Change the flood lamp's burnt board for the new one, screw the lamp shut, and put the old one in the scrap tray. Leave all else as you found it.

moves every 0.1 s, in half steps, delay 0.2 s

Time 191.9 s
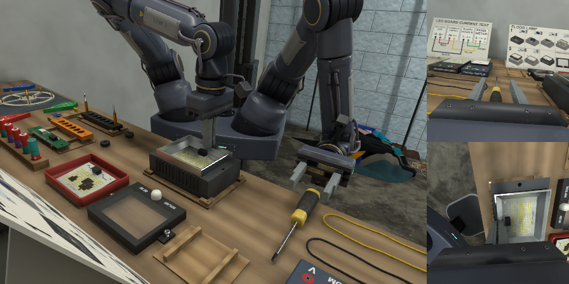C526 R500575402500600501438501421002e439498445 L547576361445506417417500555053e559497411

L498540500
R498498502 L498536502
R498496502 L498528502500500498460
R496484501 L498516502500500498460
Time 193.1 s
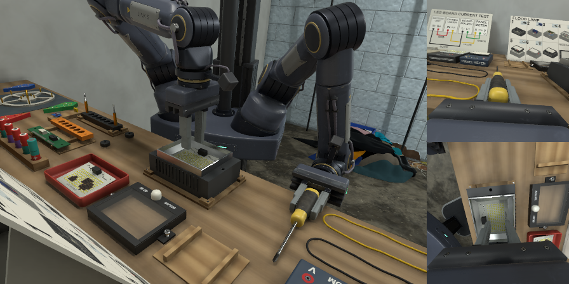C526 R489569384500600501439501421031e438501443 L547587361445506417417500555029e559509403

R442504421498500500500 L498494502
R457516442 L498480502
R473528463 L500464502
R486532483 L500444502e493450534
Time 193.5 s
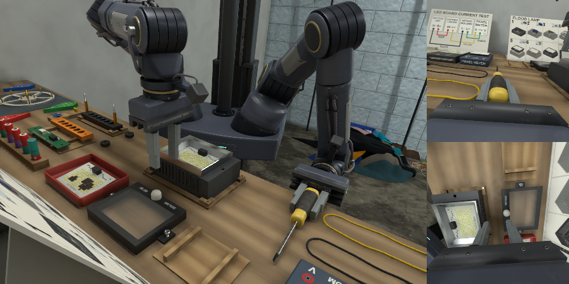C526 R478570367500600501439501421038e440510436 L547586361445506417417500555029e559507404

R495528495498500500505 L498432500498500500500
R498516502 L496440501
L498460502
L498478502
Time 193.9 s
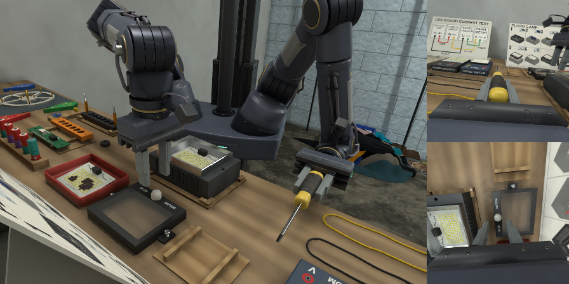C526 R476576365500600500439500421038e440513434 L547574361445506417417500555029e559495413

R500498502500500500496
hold
hold
hold
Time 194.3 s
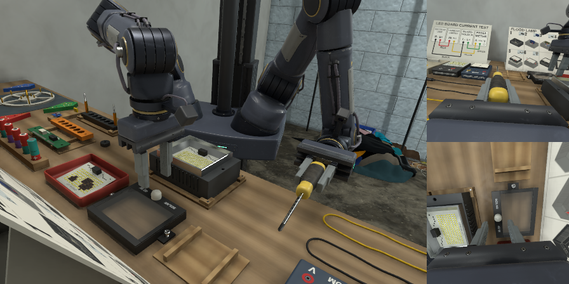C526 R476576365500600500439500421039e440513434 L546571361445505417417500555029e559493415

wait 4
R498498502
hold
hold
R498510502
R498524502
R500532502
R500532502
